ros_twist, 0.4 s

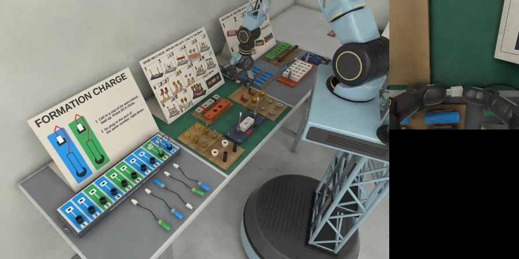R 514 -316 6, 7 -2 -100, 95 -31 7, 22, tips 0 -24 158, 30 125 157, 0 22 160, -30 124 157. Base. Camera 245 956 915, 27 -66 -70, -92 -38 1

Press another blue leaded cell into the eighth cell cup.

twist: {linear: {x: 0.000, y: 0.000, z: 0.000}, angular: {x: 0.00, y: 0.00, z: 0.00}}
gripper: {position: 0.004}
thumb: {thumb_x: 0.000, thumb_y: 0.003, thumb_z: -0.001}
index: {index_x: 0.000, index_y: 0.000, index_z: 0.000}
middle: {middle_x: 0.000, middle_y: -0.007, middle_z: 0.000}
ring: {ring_x: 0.000, ring_y: 0.000, ring_z: 0.000}
cmd_vel: {linear: {x: 0.000, y: 0.000}, angular: {z: 0.000}}
